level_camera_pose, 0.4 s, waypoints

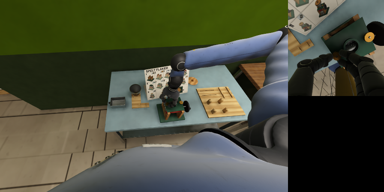R 177 713 398, 0 100 -1, 88 -1 -47, 16, tips 0 -20 177, 15 18 178, -15 18 178. Base. Camera 891, 0 84 54, 100 0 0
R544678350500600499588499453016t500500500i500500500m500500500 B500500500

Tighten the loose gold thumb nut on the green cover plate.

R545679350500600499552499415013t500502499i500499500m500499500
